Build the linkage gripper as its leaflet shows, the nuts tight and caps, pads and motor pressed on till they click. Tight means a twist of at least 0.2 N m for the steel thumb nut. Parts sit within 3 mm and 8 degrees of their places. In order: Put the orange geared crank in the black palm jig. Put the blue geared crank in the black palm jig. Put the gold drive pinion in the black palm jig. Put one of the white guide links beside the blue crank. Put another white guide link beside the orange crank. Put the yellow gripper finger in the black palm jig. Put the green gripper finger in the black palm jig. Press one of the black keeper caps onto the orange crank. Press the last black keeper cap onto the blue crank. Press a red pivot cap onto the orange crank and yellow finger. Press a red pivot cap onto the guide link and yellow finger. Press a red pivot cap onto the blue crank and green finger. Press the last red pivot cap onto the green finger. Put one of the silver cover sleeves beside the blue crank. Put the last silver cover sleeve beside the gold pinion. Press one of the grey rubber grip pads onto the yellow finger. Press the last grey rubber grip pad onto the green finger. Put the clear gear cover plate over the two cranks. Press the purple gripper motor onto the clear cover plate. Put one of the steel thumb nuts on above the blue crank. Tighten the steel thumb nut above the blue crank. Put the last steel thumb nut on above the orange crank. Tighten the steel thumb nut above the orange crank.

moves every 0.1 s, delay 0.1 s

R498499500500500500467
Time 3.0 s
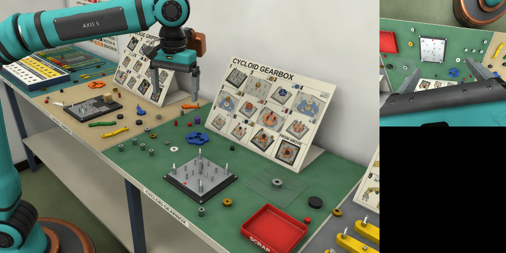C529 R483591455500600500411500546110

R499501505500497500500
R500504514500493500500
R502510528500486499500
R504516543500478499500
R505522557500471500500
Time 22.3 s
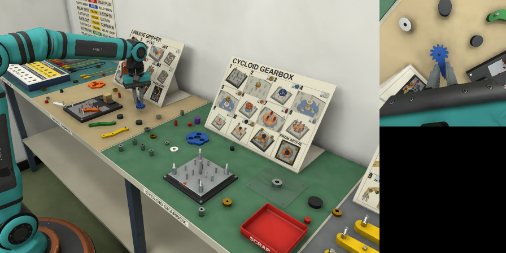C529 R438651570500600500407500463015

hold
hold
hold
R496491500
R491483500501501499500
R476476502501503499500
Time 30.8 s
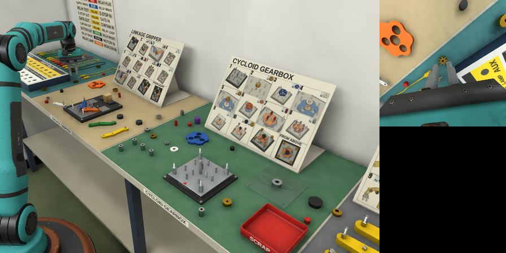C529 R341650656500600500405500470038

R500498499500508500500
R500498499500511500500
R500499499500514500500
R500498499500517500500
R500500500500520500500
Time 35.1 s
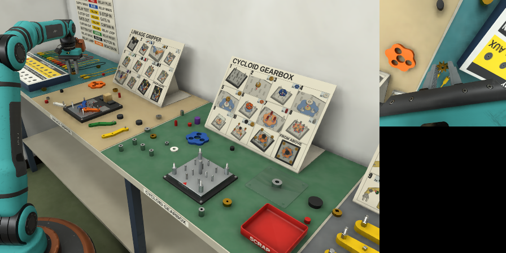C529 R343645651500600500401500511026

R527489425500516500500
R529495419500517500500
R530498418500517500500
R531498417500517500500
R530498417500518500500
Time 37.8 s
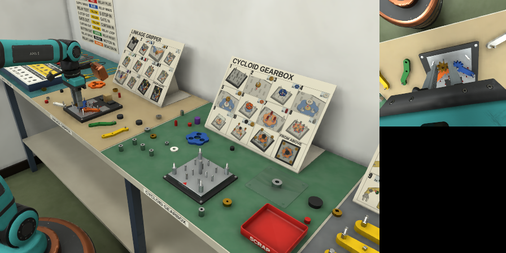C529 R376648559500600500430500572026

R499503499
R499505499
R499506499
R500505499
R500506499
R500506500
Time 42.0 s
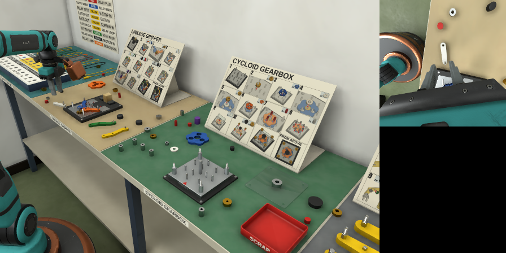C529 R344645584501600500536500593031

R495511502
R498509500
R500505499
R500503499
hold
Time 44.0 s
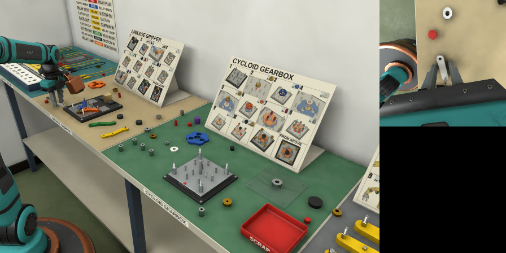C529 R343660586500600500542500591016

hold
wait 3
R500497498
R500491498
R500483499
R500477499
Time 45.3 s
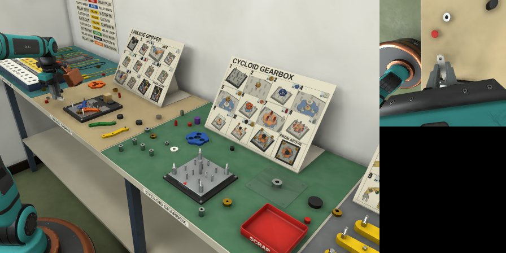C529 R343651586501600500542500591015

hold
hold
R503491499501496501500
R506484498501490501500
R513479497501480500500
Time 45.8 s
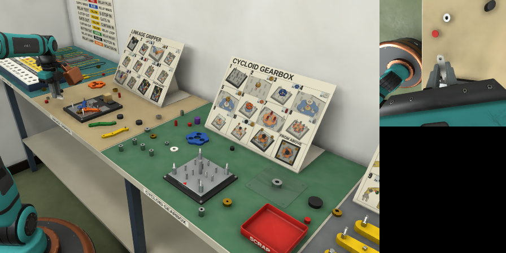C529 R343648586500600500539500592015

R519480497500470500500
R526484496500461499500
R530488496500455500500
R532492495500452499500
R532494495500451500500
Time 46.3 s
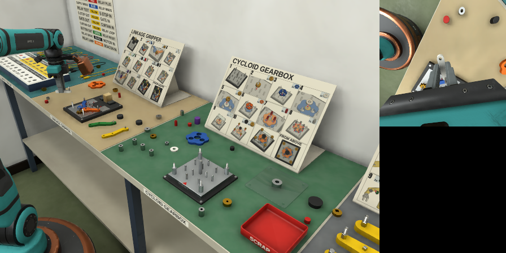C529 R353642585500600500486500599015

R532496496500451499500
R532498496500451500500
R533499496501451499500
R532500496501451500500
R531500495501453500500
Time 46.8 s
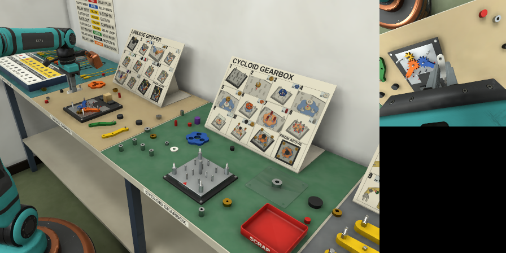C529 R367642583500600500425500566015

R529501496500455500500
R526502496500460499500
R524503497500464499500
R520505497500469499500
R517506497500474500500
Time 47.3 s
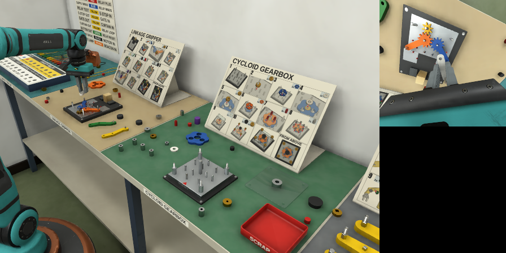C529 R377643582500600500401500514015

R513510497500480500500
R510512498500486500500
R506512498500492500500
R502510499500496500500
R500507499
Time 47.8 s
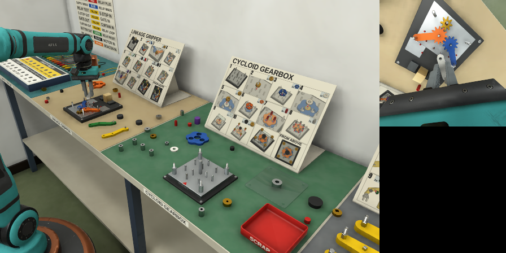C529 R381648581500600500400500494015

R499505499
R499503499
R500502499
hold
hold
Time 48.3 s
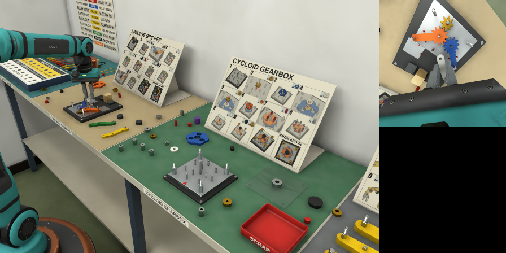C529 R381650581500600500400500493015

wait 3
R499499500
hold
hold
R499499499
hold
hold
R500500499
R500502499
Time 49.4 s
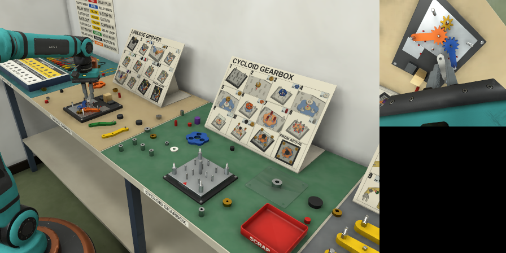C529 R381650582500600500400500493015

R500504499
R500505499
R500505499
R500505499
R499505499
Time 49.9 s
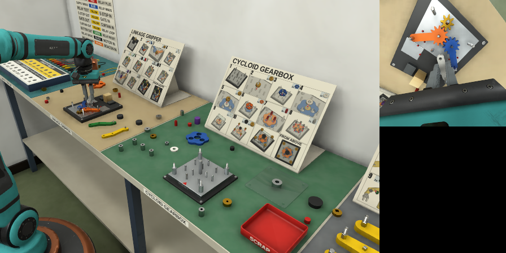C529 R381652581500600500400500493015

R499505499
R499505499
R500506499
R500506499
R500506499
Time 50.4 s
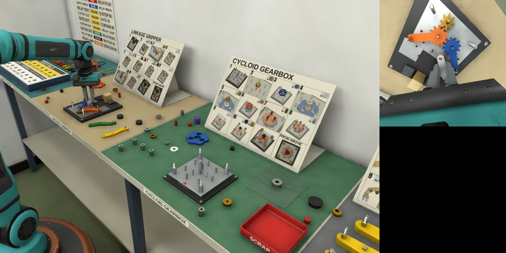C529 R381655581500600500400500493015

R500504499
hold
hold
R499500499500500500514
R499500499500500500504
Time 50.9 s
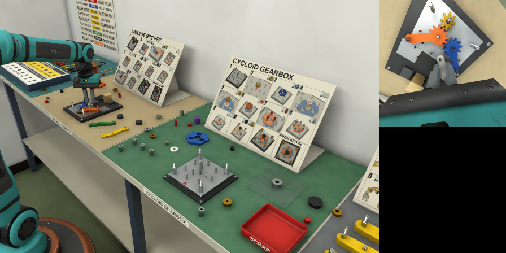C529 R381656581500600500400500493022

R499499499
R499495499
R500488499
R500479499
R500472501500499500500
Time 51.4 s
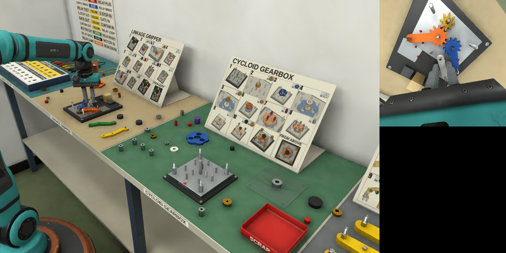C529 R381653581500600500400500493019

R498470512500496500500
R496471527500493500500
R494479548500488500500
R492487565500484500500
R491493577500480500500
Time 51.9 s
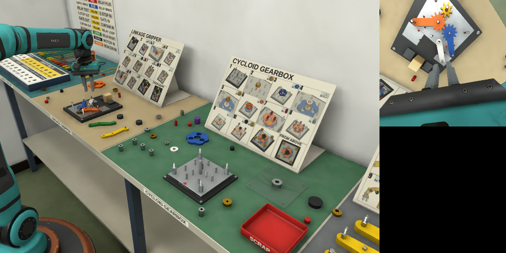C529 R380643594500600500402500482019

R490497582500479500500
R491498584500478500500
R493499584501479500500
R499499584501478500500
R505499583501479500500
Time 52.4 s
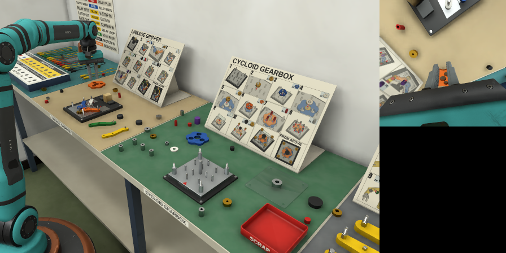C529 R377643629500600500412500453019

R512499579501479500500
R517500573500481500500
R521500565501483500500
R522501557500485500500
R521502549501486500500
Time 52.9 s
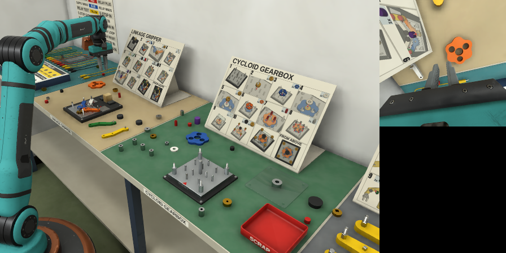C529 R384643659500600500428500431019

R518505541500488500500
R513510530501491500500
R509513519
R505513510501498500500
R503510503
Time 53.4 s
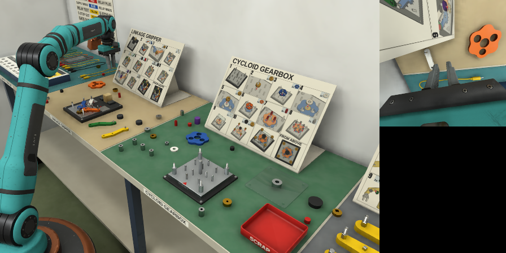C529 R389647672500600500436500423019

R501507500
R501504499
R500501499
hold
hold
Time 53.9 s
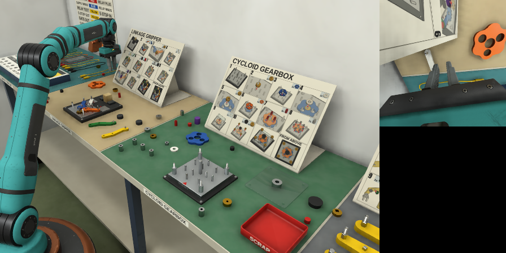C529 R389650672500600500437500423019

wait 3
R501498498
hold
hold
R501500499500500500540
R501502499500500500540
R500507500500501500540
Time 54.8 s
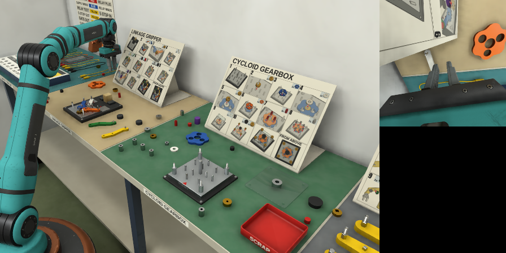C529 R389650672500600500437500423042

R500511500500501500540
R500516500500501500540
R500519499500500500520
R500518499
R500513499
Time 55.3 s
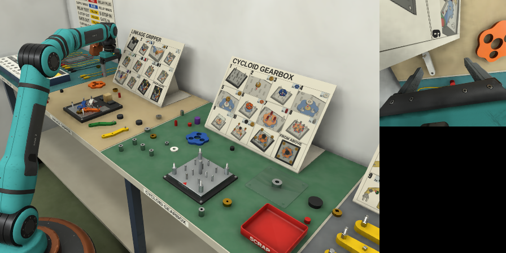C529 R389657673500600500436500423101

R500508499
R501504499
hold
hold
hold
